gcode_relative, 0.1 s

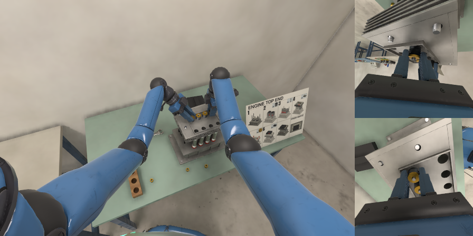R 689 -66 263, 1 0 -100, -95 -33 -1, 26. L 635 32 267, -10 -70 -70, 99 -13 -1, 25. Base. Camera 113 13 924, 60 10 -79, 17 -99 0

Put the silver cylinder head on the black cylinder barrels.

T1 G91 G1 X-0.1 Y0.0 Z-4.3 A0.0 B0.0 C0.0 S0.0
T2 G91 G1 X-0.1 Y0.0 Z-3.5 A0.0 B0.0 C0.0 S0.0
